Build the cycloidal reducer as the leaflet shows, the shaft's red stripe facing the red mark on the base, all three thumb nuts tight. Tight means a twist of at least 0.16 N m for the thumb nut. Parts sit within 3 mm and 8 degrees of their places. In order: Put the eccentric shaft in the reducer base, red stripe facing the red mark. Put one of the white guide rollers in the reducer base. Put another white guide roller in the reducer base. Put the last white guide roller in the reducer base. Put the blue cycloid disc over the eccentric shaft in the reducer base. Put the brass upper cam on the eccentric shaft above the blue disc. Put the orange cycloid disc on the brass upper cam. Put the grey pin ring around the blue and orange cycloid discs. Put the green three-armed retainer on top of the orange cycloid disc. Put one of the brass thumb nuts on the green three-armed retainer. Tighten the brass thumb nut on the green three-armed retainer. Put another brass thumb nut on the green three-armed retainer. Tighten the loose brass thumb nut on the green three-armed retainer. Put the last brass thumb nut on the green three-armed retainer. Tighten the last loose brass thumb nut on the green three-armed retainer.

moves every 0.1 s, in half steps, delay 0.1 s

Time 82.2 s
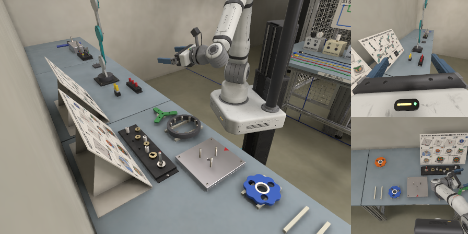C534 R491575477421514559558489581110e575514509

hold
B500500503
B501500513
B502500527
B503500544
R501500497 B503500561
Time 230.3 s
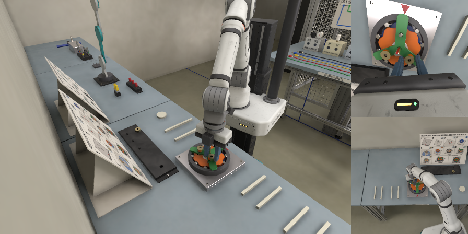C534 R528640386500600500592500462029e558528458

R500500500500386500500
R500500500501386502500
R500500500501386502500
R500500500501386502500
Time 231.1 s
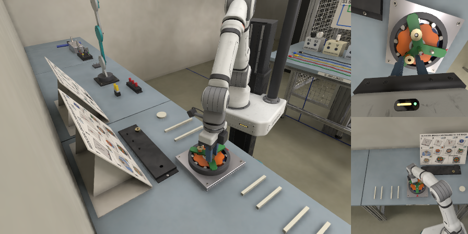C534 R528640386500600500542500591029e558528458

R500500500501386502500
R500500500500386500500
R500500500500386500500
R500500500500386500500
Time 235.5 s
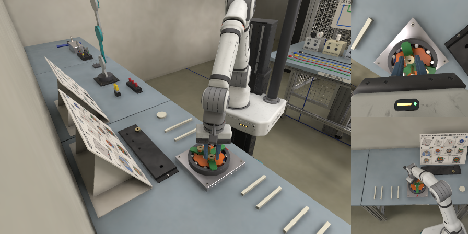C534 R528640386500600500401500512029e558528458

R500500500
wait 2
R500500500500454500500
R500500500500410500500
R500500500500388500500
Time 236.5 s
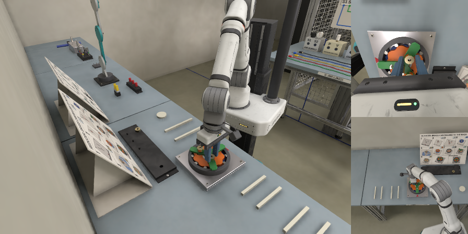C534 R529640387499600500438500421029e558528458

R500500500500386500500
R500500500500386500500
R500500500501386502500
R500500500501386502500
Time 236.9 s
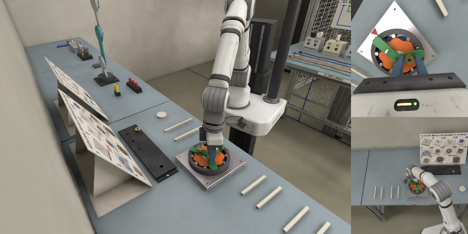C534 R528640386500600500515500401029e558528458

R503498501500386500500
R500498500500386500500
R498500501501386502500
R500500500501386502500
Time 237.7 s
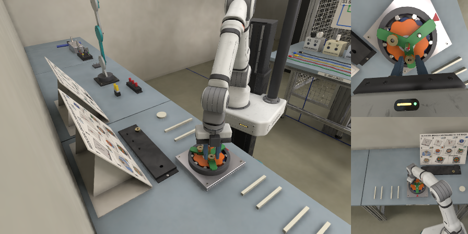C534 R528640386500600500595500531029e558528458

R501500502501386502500
R501498502500386500500
R502498499500386500500
R500500500500386500500
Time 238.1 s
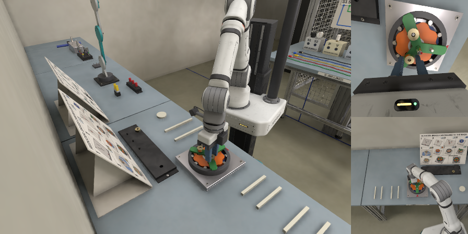C534 R529640387500600500551500586029e558528458

R500500500501386502500
R500500500501386502500
R500500500500386500500
R500500500500386500500
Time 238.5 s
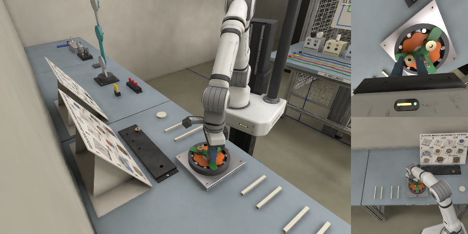C534 R529640386500600500472500596029e558528458

R498498501500394500500
R500498500500430500500
hold
hold
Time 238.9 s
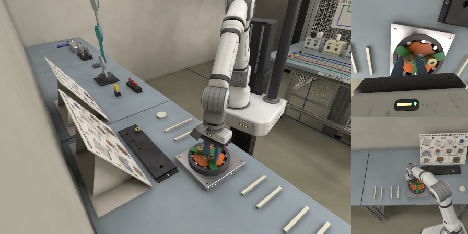C534 R528640386500600500422500563029e558528458

R501500502500500500484
hold
R500500500
hold
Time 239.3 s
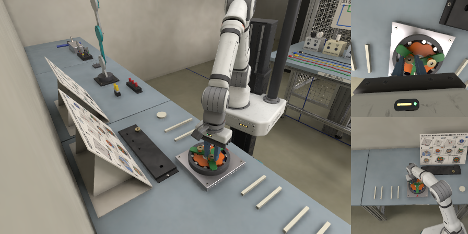C534 R529640387500600500422500562024e558528458

hold
hold
R500500500500508500500
R500500500500546500500
R500500500500588500500
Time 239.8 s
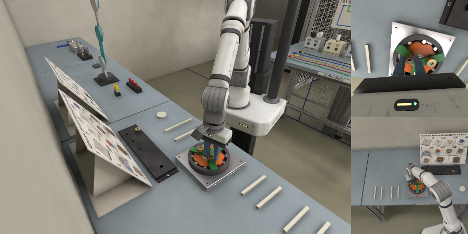C534 R529640387500600500425500566023e558528458

R500500500500610500500
R500500500500614500500
R500500500500614500500
R500500500500614500500
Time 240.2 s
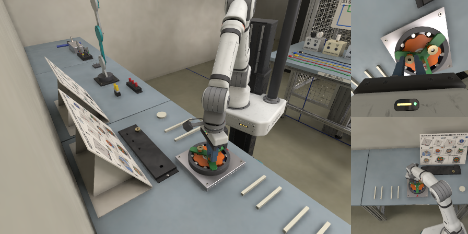C534 R529640386500600500503500600023e558528458

R498500501500614500500
R498500501500614500500
R498500501498614501500
R498500501498614501500
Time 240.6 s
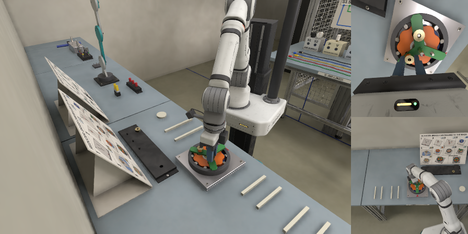C534 R529640386500600500567500574023e558528458

R501500502499614498500
R501500502500614500500
R501500502500614500500
R501500502499614498500
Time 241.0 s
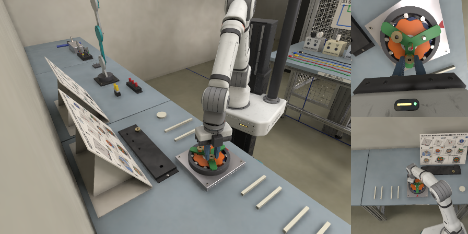C534 R528640386500600500600500502023e558528458

R501500502499614498500
R501500502499614498500
R501498502499614498500
R501498502499614498500
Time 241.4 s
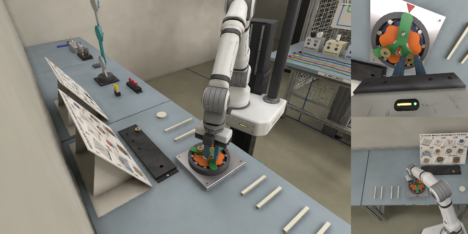C534 R528640386499600500570500428023e558528458

R501498502499614498500
R501498502499614498500
R501498502499614498500
R500498500497616499500
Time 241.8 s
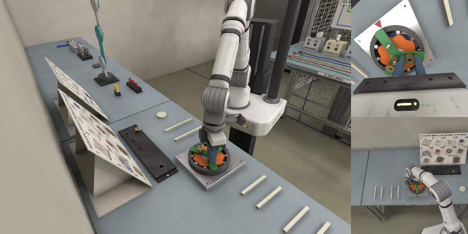C534 R528640387500600500496500400023e558528458

R500498500497616499500
R500498500498614501500
R500498500500614500500
R500498500500614500500
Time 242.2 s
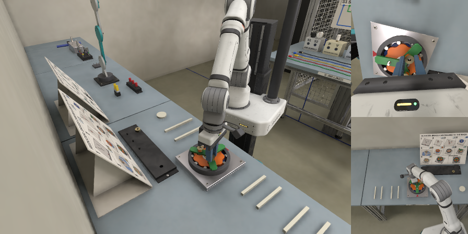C534 R528640387500600500424500435023e558528458

R500498500498614501500
R500498500498606501514
R500498500500568500506
R500498500500528500500
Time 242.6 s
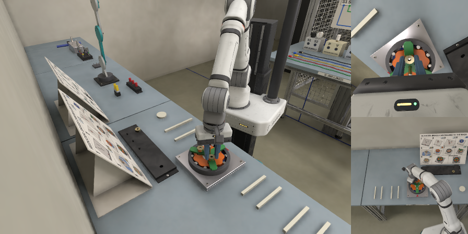C534 R528640387500600500400500509030e558528458

hold
hold
hold
R500500500500454500500
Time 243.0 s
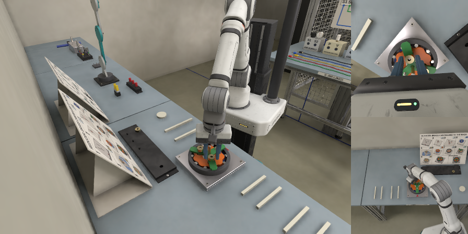C534 R528640387500600500401500512029e558528458

R500500500500408500500
R500500500500386500500
R500500500500386500500
R500500500501386502500
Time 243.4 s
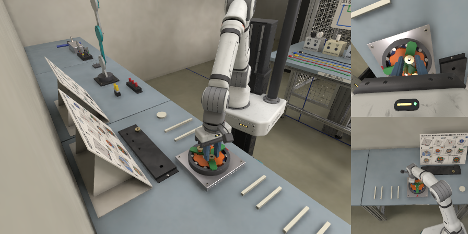C534 R528640386500600500418500443029e558528458

R500500500501386502500
R503500501500386500500
R501500502500386500500
R500498500500386500500
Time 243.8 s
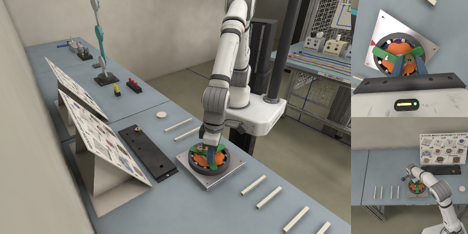C534 R529640387500600500495500400029e558528458

R500498500500386500500
R500500500501386502500
R500500500501386502500
R500500500500386500500
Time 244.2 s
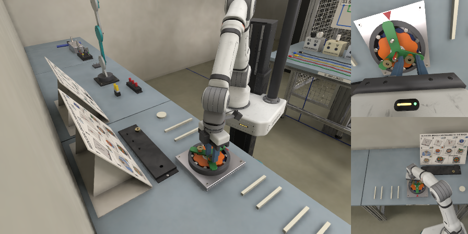C534 R529640387500600500562500421029e558528458

R500500500500386500500
R500500500501386502500
R500498500501386502500
R500498500500386500500
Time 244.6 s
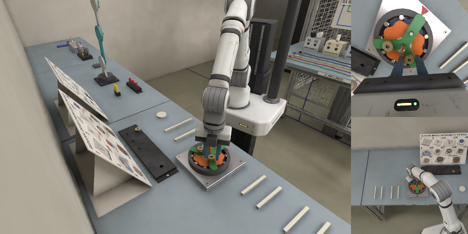C534 R529640386500600500600500502029e558528458

R500500500500386500500
R501500502501386502500
R501500502501386502500
R500500500500386500500
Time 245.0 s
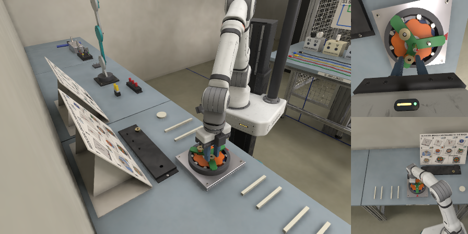C534 R529640387500600500567500574029e558528458

R500500500500386500500
R500500500501386502500
R500498500501386502500
R500498500500386500500
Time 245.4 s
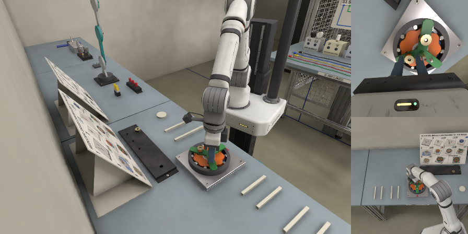C534 R529640386500600500492500600029e558528458

R500500500500386500500
R500500500500386500500
R500500500500392500500
R500500500500430500500
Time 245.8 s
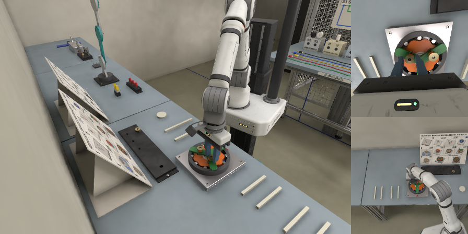C534 R528640386500600500425500566029e558528458

hold
hold
R500498500500500500484
hold
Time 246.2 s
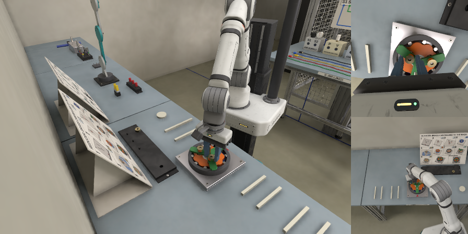C534 R529640386500600500422500562029e558528458

hold
hold
R500500500500508500500
R500500500500546500500
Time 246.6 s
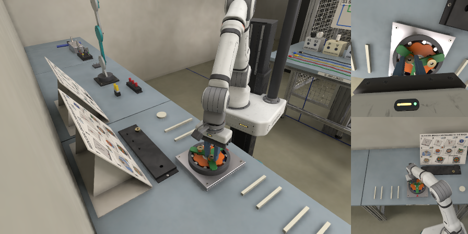C534 R528640386500600500423500563024e558528458

R500500500500588500500
R500500500500610500500
R500500500500612500500
R500500500500614500500
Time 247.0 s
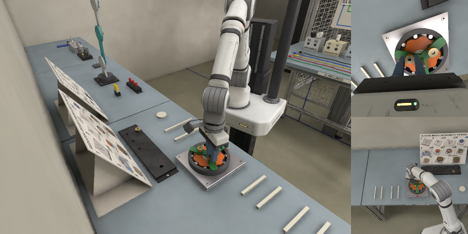C534 R528640386500600500482500598024e558528458

R500500500500614500500
R500500500498614501500
R500500500498614501500
R500500500499614498500
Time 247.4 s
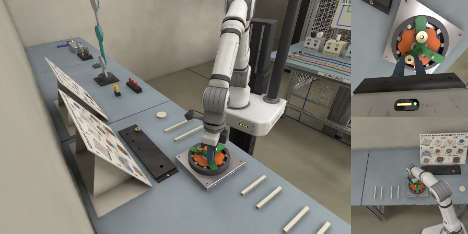C534 R528640387499600500559500581024e558528458

R500500500497614499500
R500500500498614501500
R500500500500614500500
R500500500500614500500
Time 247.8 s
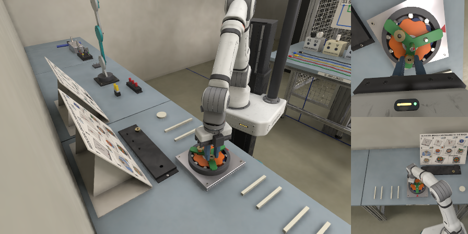C534 R528640387500600500599500512024e558528458

R500500500499614498500
R500500500499614498500
R500500500500614500500
R500500500500614500500
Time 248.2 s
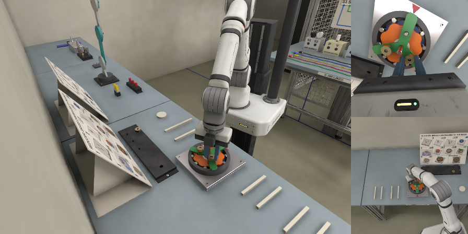C534 R528640387500600500570501429024e558528458

R500500500499616498500
R500500500499616498500
R500500500497614499500
R500500500498614501500
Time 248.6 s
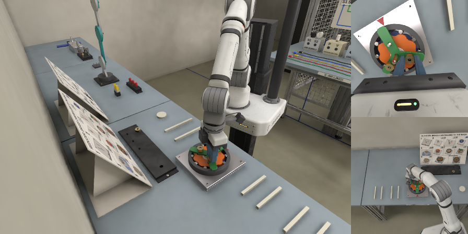C534 R528640387500600500506500400024e558528458

R500498500500614500500
R500498500499614498500
R500498500497614499500
R500498500498614501500
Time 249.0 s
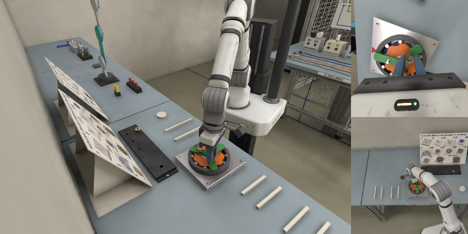C534 R528640386500600500431500427024e558528458

R500498500500614500500
R500498500500614500500
R500498500500606500515
R500498500500570500505
